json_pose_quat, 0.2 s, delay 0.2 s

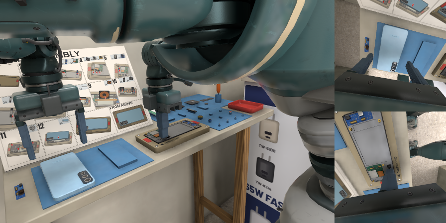R 331 91 33, 0 0 -100, -100 -2 0, 0. L 362 341 74, 0 0 -100, 1 -100 0, 92. Base. Camera -116 395 271, 77 -56 -31, -60 -80 -6
{"right": {"position": [0.331, 0.091, 0.033], "rotation": [0.000, -0.712, 0.702, 0.001], "gripper": 0.000}, "left": {"position": [0.362, 0.341, 0.074], "rotation": [0.002, -1.000, -0.003, -0.001], "gripper": 0.092}, "base": [0.000, 0.000, 0.000]}

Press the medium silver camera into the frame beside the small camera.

{"right": {"position": [0.331, 0.090, 0.029]}}
